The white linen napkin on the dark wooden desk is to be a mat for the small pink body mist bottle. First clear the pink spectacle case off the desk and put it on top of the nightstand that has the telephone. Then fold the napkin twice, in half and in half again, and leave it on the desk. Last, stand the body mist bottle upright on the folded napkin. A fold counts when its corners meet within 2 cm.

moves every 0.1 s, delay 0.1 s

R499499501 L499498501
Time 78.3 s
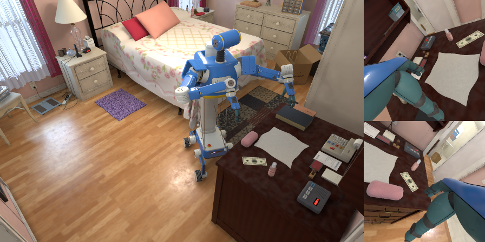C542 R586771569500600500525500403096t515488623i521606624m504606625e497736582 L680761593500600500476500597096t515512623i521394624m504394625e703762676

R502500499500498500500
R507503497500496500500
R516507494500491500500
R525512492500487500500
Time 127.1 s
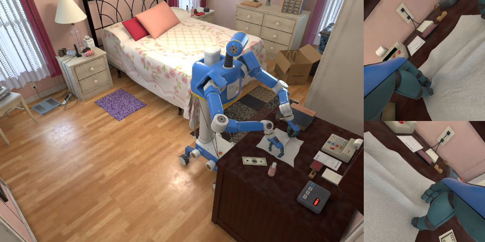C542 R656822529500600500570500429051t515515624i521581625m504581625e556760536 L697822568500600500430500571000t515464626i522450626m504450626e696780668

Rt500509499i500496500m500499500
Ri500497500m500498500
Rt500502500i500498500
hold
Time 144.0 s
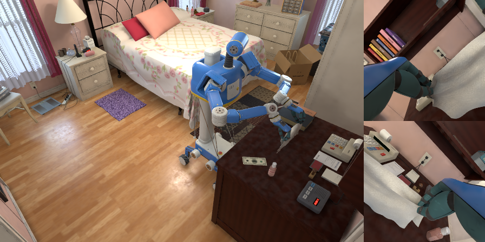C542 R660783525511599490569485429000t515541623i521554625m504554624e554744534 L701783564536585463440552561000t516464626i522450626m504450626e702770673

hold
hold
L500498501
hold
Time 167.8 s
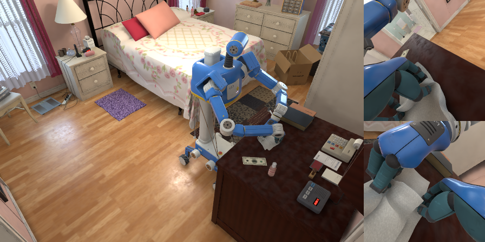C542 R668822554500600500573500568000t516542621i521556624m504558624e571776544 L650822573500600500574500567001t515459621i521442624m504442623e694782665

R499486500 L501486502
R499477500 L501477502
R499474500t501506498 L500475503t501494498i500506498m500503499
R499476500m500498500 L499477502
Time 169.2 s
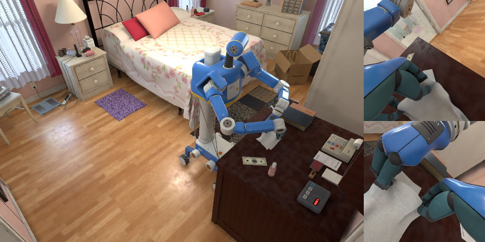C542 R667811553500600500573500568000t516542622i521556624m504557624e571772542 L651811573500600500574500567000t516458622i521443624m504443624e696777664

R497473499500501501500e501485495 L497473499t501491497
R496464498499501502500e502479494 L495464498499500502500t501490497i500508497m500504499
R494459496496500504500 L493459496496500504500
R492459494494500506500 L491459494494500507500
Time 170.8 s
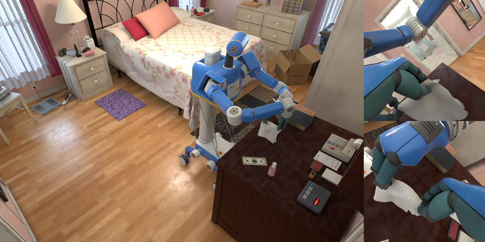C542 R658782545471592474568539562000t516542622i521556624m505557624e579747540 L641783565471592473568539562000t515459623i520444625m505444625e695779664

hold
hold
hold
hold
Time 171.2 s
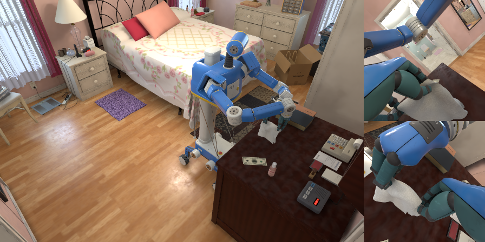C542 R658782545471592474568539562000t516542622i521556624m505557624e579747540 L641783565471592474568539562000t515459623i520444625m505444625e695779664

hold
hold
hold
hold
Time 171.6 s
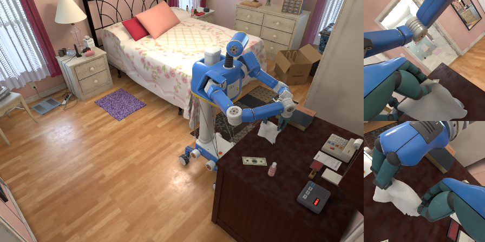C542 R658782545471592474568539562000t516542622i521556624m505557624e579747540 L641783565471592474568539562000t515459623i520444625m505444625e695779664

hold
hold
hold
hold
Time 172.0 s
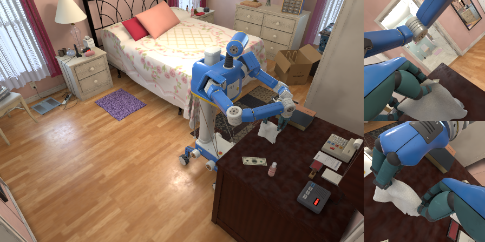C542 R658782545471592474568539562000t516542622i521556624m505557624e579747540 L641783565471592474568539562000t515459623i520444625m505444625e695779664

hold
hold
R503506504497500503500 L502506504497500503500
R507514508494500505500 L506514508495500505500
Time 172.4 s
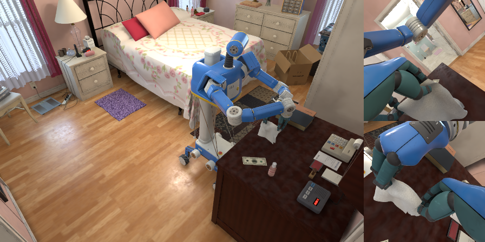C542 R658782545471592474568539562000t516542622i521556624m505557624e579747540 L641783565471592474568539562000t515458623i520444625m505444625e695779664

R514520515495500505500 L513521514495500506500
R520522520496500504500 L520522519496500504500
R523522523499500501500 L523522522
R524520524501500499500 L524520523500500500500
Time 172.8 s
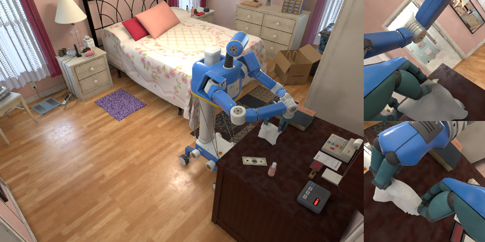C542 R663790549465588468565547559000t516542622i521556624m505557624e587749543 L646790570465588468565547559000t515459623i520444625m505444625e693787673

R523519523504500495500e517511511 L523519523502500499500
R523520522506500492500e512514509 L523520523503500498500
R521521520508500491500e505517507 L521521521503500497500
R519523520509500490500 L520522520504500496500
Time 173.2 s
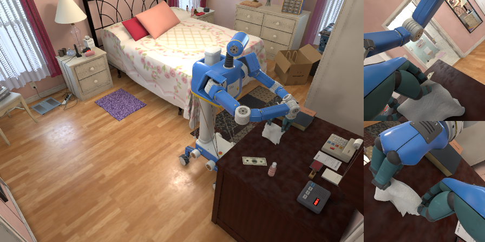C542 R674799559470591472567541561000t516542622i521556624m505557624e593753548 L656799579466589469565546560000t515459623i520444625m505444625e694790684

R519524519510500489500 L521523519504500495500
R518525518511500488500 L520525519505500494500
R517525517511500487500 L518526518506500493500
R515524516511500487500 L517525517507500492500
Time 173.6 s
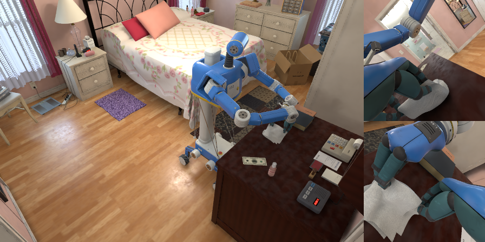C542 R683810567483597485572522566000t516542622i521556624m505557624e594763550 L665809587472592474568539562000t515459623i520444625m505444625e694791692

R512520512509500489500 L514520514507500493500
R508514508507500492500 L509514510506500494500
R503507505504500495500 L504507505
hold
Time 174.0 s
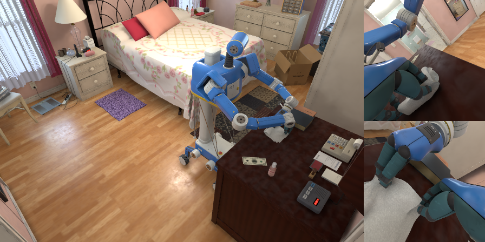C542 R689819573498600499574503567000t516542622i521556624m505557624e592773553 L672819593481597482571526565000t515459623i520444625m505444625e695789696

L499499501
R499498500
hold
hold
R496499498502500497500 L500499500497500502500
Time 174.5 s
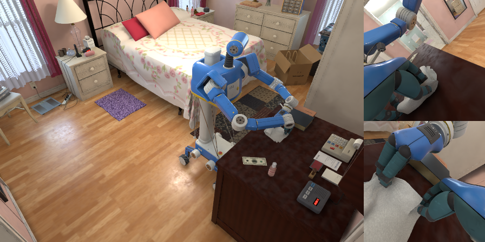C542 R689819573500600500574500567000t516542622i521556624m505557624e592774553 L672819594482597483571525565000t515459623i520444625m505444625e696789696

R494500497505500495500 L500499501495500505500
R491500495507500493500 L501499502493500508500
R491500495507500492500 L501498502492500509500
R491501494507500492500 L501498502492500508500e493510507
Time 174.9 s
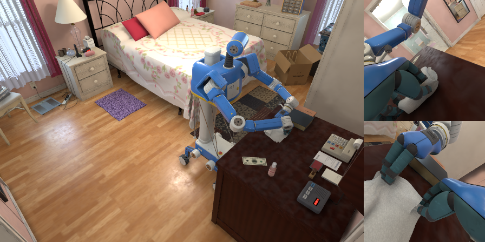C542 R688819573506600505574492567000t516542622i521556624m505557624e588777552 L673819594475594478570533564000t515459623i520444625m505444625e694791698

R493500495506500494500 L501498502493500507500
R495499498504500496500
L499499501498500502500
R499499500
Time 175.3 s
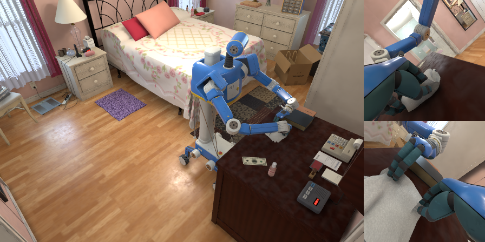C542 R686820571514598513573480566000t516542622i521556624m505557624e582782552 L673819594466589469566546560000t515459623i520444625m505444625e691795700

hold
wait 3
R498498500
hold
hold
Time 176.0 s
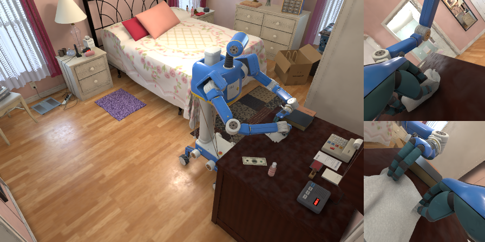C542 R686820571515598514573480566000t516542622i521556624m505557624e582782552 L673819594466589469565546560000t515459623i520444625m505444625e691795701

hold
Rt501506498i499494498m500498499 Lt501491497i500508497m500503498
R499499500t500497500i500502500m500504500 Lt501501499i500499499m499496499
Rt499485502i500511501m500511501 Lt500514501i501489500m499488500
Rt499481502i500515501m500514501 Lt500519502i500485501m500486501
Rt500483502i500513501 Lt499517502m500489501
Rt500491501
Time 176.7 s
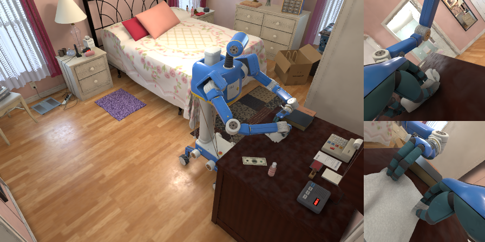C542 R686820571515598514573480566019t515531624i521565625m505566625e582782552 L673819594466589469565546560019t515469624i521435625m504434625e691795701

Li500498500
Lt500501500
hold
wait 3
R498495500 L502492503t500510500i500490500m500490500
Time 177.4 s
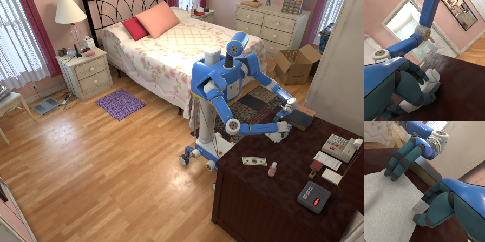C542 R686820571515598514573480566035t515522625i521571625m504572625e582782552 L673819594466589469565546560034t515478625i521429626m504429625e691795701

R498491500 L504484505t500511500i500489500m500489500
R498485499 L506474507
R497482499 L503470507
R494480497 L490475500
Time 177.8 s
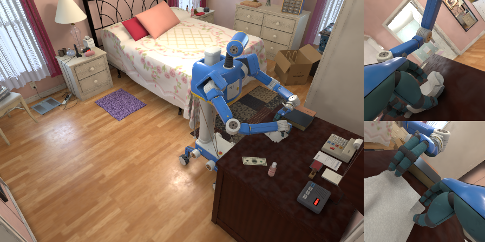C542 R685816570515598514573480566035t515522625i521571625m504572625e581781551 L675812596466589468565546560054t515488625i521418626m504418626e692793702

R492480495501499499500 L476485490501500499500
R490486491503500496500 L467493484
R488493490506500493500 L466496482501500499500
R486499489507500492500e481511499 L465497483e500500482
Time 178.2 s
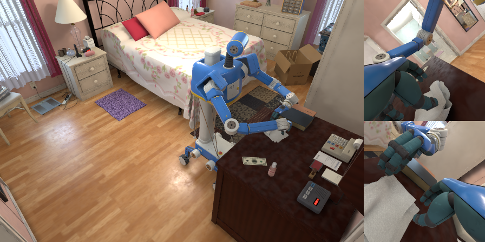C542 R683810568518597516572476565035t515522625i521571625m504572625e579779549 L666806592467589470566545560056t515489625i521418626m504418626e694791699

R485501489507500492500 L465497482501500499500
R486502490507500493500 L467500481
R487503491506500494500 L470504480
R490502493505500495500 L478505484
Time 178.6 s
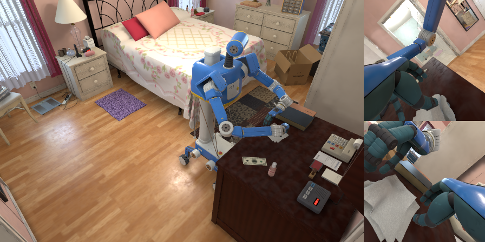C542 R678811564528592526568462562035t515522625i521571625m504572625e571784549 L652807585468590471566543561056t515489625i521418626m504418626e693792691

R493501495503500497500 L485505488
L492503494
R499498500500500499500
hold
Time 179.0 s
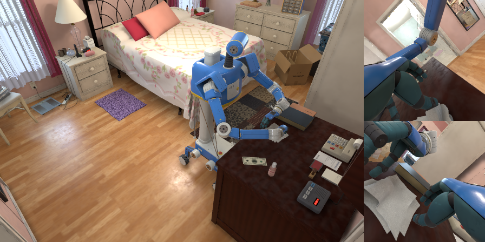C542 R676811562532590529567457561035t515522625i521571625m504572625e567787549 L647809580468590471566544561056t515489625i521418626m504418626e691794686

hold
hold
hold
hold
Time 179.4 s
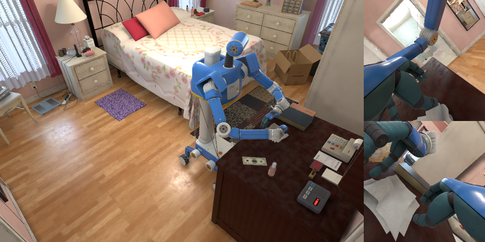C542 R676811562532590529567456561035t515522625i521571625m504572625e567787550 L647809580468590471566544561056t515489625i521418626m504418626e691794686

R500499502
hold
hold
R499498501
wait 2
R499504501 L499505501
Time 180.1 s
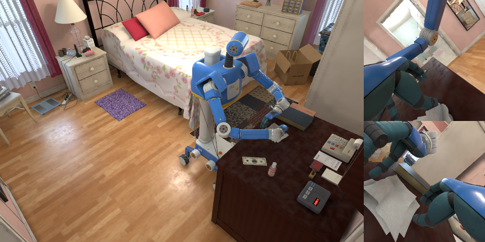C542 R676811562532590529566456561035t515522625i521571625m504572625e567787550 L647809580468590471566544561056t515489625i521418626m504418626e691794686

R500510501 L499511501
R500514501 L499516501
R500515501 L500516501
R499514501 L499515501
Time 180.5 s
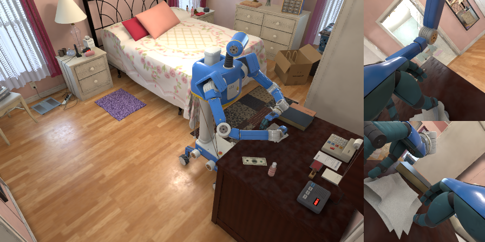C542 R676815562532590529566456561035t515522625i521571625m504572625e568789551 L647813580468590471566544561056t515489625i521418626m504418626e690795686

R499512501 L499513501
R499506501 L499508501
R500502501
R500502501
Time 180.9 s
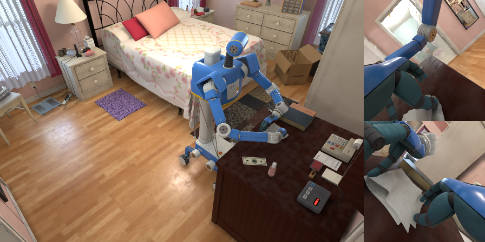C542 R676820563533590529566456561033t515524624i521571625m504572625e568791552 L647818580468590470566544561055t515488624i521418626m504418626e688797687

Lt501501500
Lt501502500
R498501500t501497500 L499501500
R496501500 Lt501502500
R493501501t501496501 Lt502503500
